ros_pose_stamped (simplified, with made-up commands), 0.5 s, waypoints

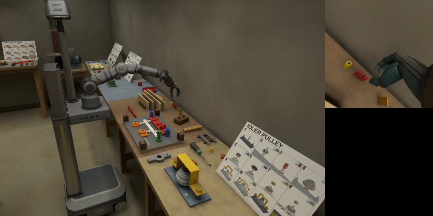R 694 -122 116, -1 0 -100, 100 0 -1, 27, tips 13 19 105, 18 59 105, 4 59 106. Base. Camera -92 -1558 765, 39 82 -42, 91 -42 2
pose: {position: {x: 0.6943, y: -0.1224, z: 0.1164}, orientation: {x: -0.709, y: -0.705, z: 0.001, w: 0.003}}
gripper: {position: 0.0266}
thumb: {thumb_x: 0.0129, thumb_y: 0.0195, thumb_z: 0.1049}
index: {index_x: 0.0179, index_y: 0.0587, index_z: 0.1051}
middle: {middle_x: 0.0040, middle_y: 0.0587, middle_z: 0.1056}
base: {forward: 0.0000, left: 0.0000, turn_left: 0.000}

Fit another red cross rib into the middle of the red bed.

pose: {position: {x: 0.7046, y: -0.1122, z: 0.0306}, orientation: {x: -0.713, y: -0.701, z: -0.001, w: 0.003}}
gripper: {position: 0.0270}
thumb: {thumb_x: 0.0131, thumb_y: 0.0192, thumb_z: 0.1050}
middle: {middle_x: 0.0040, middle_y: 0.0587, middle_z: 0.1055}
base: {forward: 0.0001, left: 0.0000, turn_left: 0.000}
